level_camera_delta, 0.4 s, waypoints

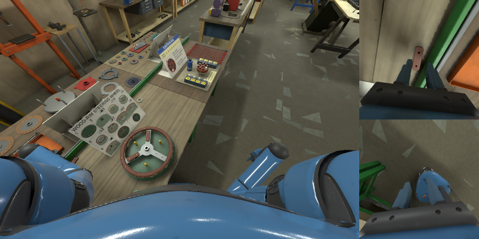R 437 747 180, 0 100 0, 35 0 -94, 40. L -727 781 194, -10 100 2, -96 -10 25, 36. Base. Camera 848, 0 83 55, 100 0 0

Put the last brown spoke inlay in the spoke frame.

R500500500 L499554500501500502500 B500500500
